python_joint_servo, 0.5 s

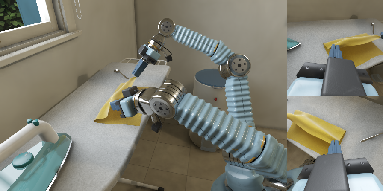R joints -17 -19 -42 68 -12 79 -34, 326 -584 950, 64 -8 -77, -10 -99 1, 1. L joints -48 58 25 31 -17 47 -16, 497 -393 946, 32 -85 -42, -94 -35 -2, 2. Torso joints 237. Camera 663 128 1279, -40 -78 -49, -88 48 -4
right.servo_j([-0.299, -0.328, -0.741, 1.191, -0.206, 1.379, -0.588])
right.gripper.move(0.001)
left.servo_j([-0.834, 1.015, 0.429, 0.540, -0.298, 0.813, -0.276])
left.gripper.move(0.002)
torso.move(0.237)

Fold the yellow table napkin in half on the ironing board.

right.servo_j([-0.280, -0.372, -0.701, 1.250, -0.233, 1.419, -0.610])
right.gripper.move(0.000)
left.servo_j([-0.865, 1.062, 0.437, 0.383, -0.287, 1.090, -0.329])
left.gripper.move(0.000)
